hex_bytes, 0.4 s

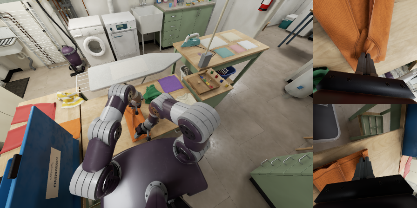R -153 799 234, -59 76 -26, -70 -65 -31, 3. L -208 793 487, -36 92 19, -93 -35 -5, 4. Base. Camera 1637, 0 83 55, 100 0 0

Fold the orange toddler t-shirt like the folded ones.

8057F88067BA7FC7FCF9D7FC7E38127CE7E8832FCC800800800
